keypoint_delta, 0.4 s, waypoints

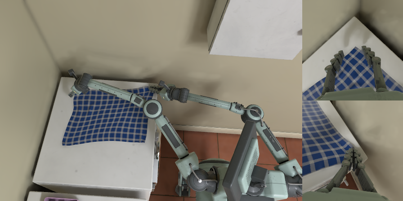R 47 1200 710, -62 61 50, 64 1 77, 1. L -375 1173 676, -42 86 30, 57 0 82, 61. Camera 2070, 3 88 47, 100 -3 0

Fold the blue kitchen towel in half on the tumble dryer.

R501504502484502480518502522 L497500494491495489518495551
